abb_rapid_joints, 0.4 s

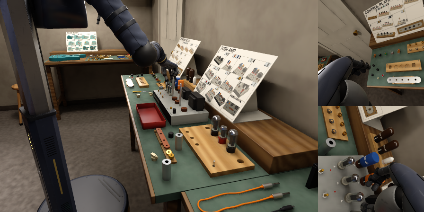R joints 22 30 -47 96 3 -67 36, 538 -193 138, 5 -26 -97, 99 16 1, 31, tips 15 24 125, 24 70 125, 6 70 125, -10 40 66, -22 39 58. L joints 33 74 -18 129 63 -84 43, 459 330 454, 0 0 -100, -100 0 0, 96, tips 15 12 123, 21 -106 124, 4 -106 125, -13 -107 122, -28 -104 102. Torso joints 931. Base. Camera -291 -955 450, 64 66 -38, 72 -69 0
T_ROB_R: MoveAbsJ [22.1,30.0,-47.0,96.1,2.8,-67.3,35.7], vmax, fine, tool0;
T_ROB_R: g_MoveTo 30.9;
T_ROB_R: Set_thumb [14.9,24.1,124.8];
T_ROB_R: Set_index [23.9,70.1,124.8];
T_ROB_R: Set_middle [6.1,69.9,124.8];
T_ROB_R: Set_ring [-10.1,40.3,65.9];
T_ROB_R: Set_little [-21.7,39.4,58.3];
T_ROB_L: MoveAbsJ [32.8,73.6,-17.8,129.3,63.3,-84.1,42.7], vmax, fine, tool0;
T_ROB_L: g_MoveTo 96.0;
T_ROB_L: Set_thumb [15.0,12.0,123.1];
T_ROB_L: Set_index [21.1,-105.7,124.2];
T_ROB_L: Set_middle [4.0,-106.2,125.3];
T_ROB_L: Set_ring [-12.6,-106.9,121.5];
T_ROB_L: Set_little [-28.2,-104.4,102.2];
Set_torso [930.5];
Set_base [0.0,0.0,0.0];

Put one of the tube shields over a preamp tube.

T_ROB_R: MoveAbsJ [22.6,29.8,-46.7,96.8,3.3,-68.6,35.5], vmax, fine, tool0;
T_ROB_R: Set_thumb [15.2,24.3,124.8];
T_ROB_R: Set_index [23.9,70.2,124.8];
T_ROB_R: Set_middle [6.1,70.0,124.7];
T_ROB_R: Set_ring [-10.1,40.3,66.1];
T_ROB_R: Set_little [-21.6,39.5,59.3];
T_ROB_L: MoveAbsJ [32.8,73.7,-17.8,129.3,63.3,-84.1,42.7], vmax, fine, tool0;
